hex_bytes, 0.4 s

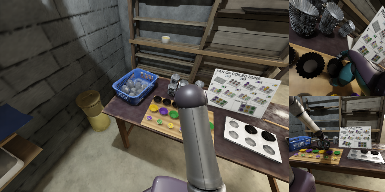R 343 709 582, 0 100 0, 67 0 74, 65, tips 15 7 124, 24 87 125, 6 87 125, -10 41 62, -21 40 56. Camera 744, 0 71 71, 100 0 0

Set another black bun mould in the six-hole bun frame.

7B38126918047FB81E78D800800800800800800800800800800800800800800800
